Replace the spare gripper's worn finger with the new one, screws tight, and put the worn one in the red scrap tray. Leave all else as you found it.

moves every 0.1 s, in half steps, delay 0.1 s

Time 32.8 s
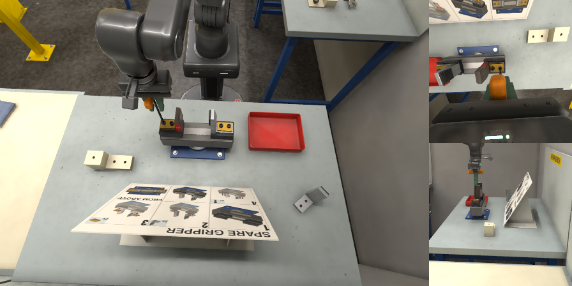C567 R464623328500600500401500511017e496526406

R501500503500616500500
R501498503500616500500
R501498503498618499500
R501498503498618499500
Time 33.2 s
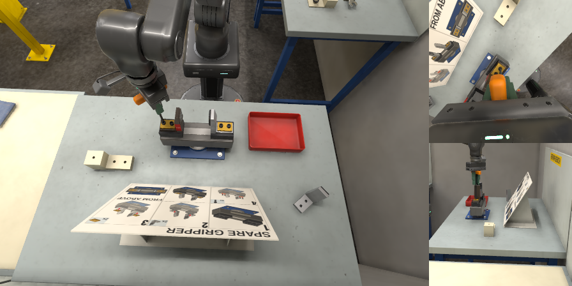C567 R464624328500600501447500585017e496526406

R501496503500616500500
R501498503500616500500
R500500500500616500500
R500498500500618500500
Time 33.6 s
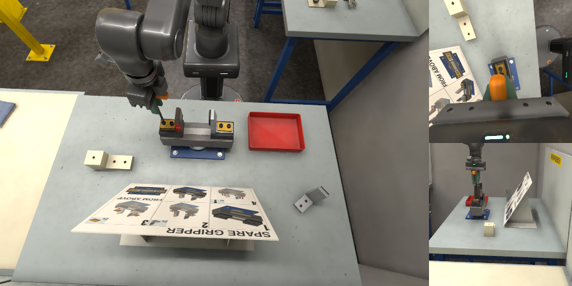C567 R464623328500600500533500594017e496526406

R501500503500610500500
R501508503500566500500
R501514503500522500500
R501510503
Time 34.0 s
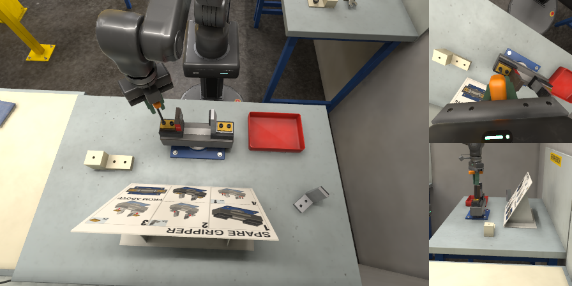C567 R464624328500600500588500548017e496526406

hold
R501500503500500500500
hold
R501500503500492500500
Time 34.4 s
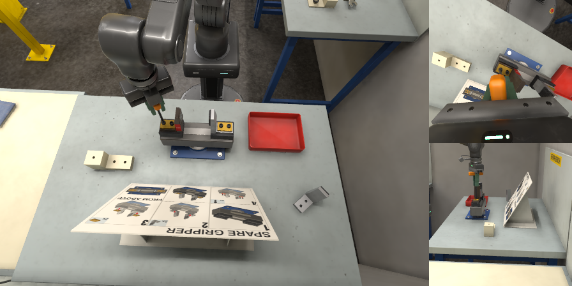C567 R464626328500600500588500547017e496526405

R501500503500454500500
R501500503500414500500
R501500503500396500500
R501500503500392500500
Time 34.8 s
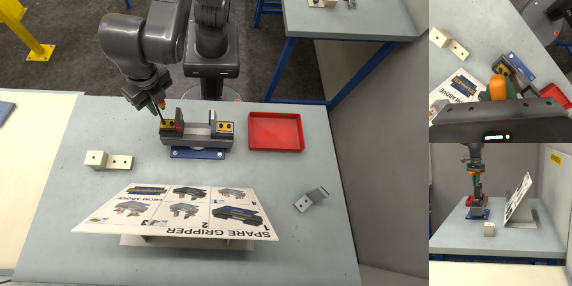C567 R464626328500600500560500580017e496526405

R501500503502392501500
R501500503502392501500
R501500503500392500500
R500500504500392500500
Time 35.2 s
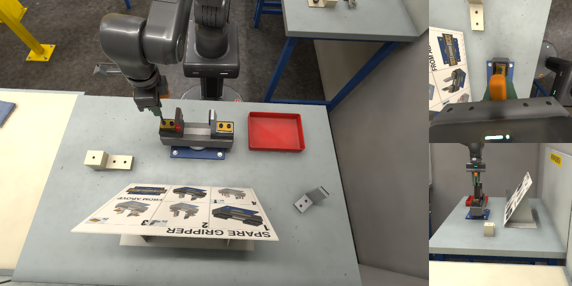C567 R464626328500600500481500598017e496526405

R501500503500392500500
R501502503502392501500
R501500503502392501500
R500500504502392501500
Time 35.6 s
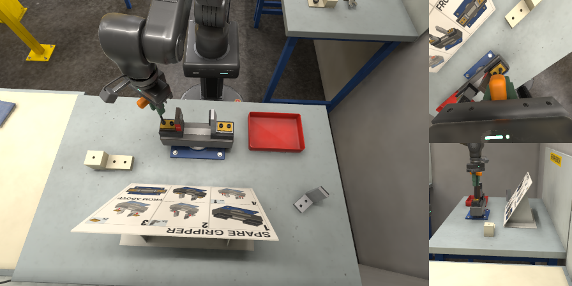C567 R464626328500600500415500552017e496526406

R500500504500392500500
R500502504500392500500
R500502504502392501500
R501502503502392501500
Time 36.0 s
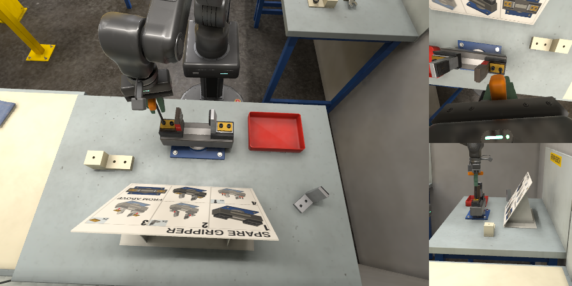C567 R465625328500600499404500473017e496526406

R501500503502392501500
R501500503502392501500
R500500504502390501500
R500500504500392500500
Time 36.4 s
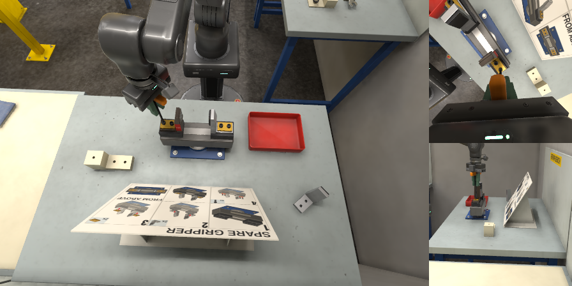C567 R465625328500600500455500411017e496526405

R501500503500392500500
R501500503502392501500
R501500503502392501500
R501500503500392500500
